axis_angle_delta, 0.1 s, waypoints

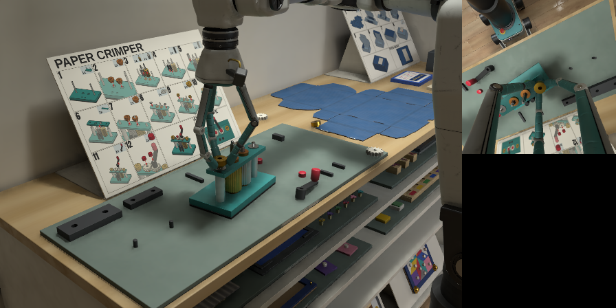R 435 106 111, 0 2 -100, 80 60 1, 20, tips 0 -15 199, 17 9 199, -14 8 199. Base. Camera -152 692 485, 63 -66 -40, -72 -69 -1

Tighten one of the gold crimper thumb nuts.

position: 0.0 0.1 0.0; rotation: 0.00 0.00 -1.00 37.4; gripper: 0.5; thumb: 0.0 1.4 -0.5; index: -2.1 -1.1 -0.8; middle: 1.8 -0.9 -0.7
base: 0.0 0.0 0.0
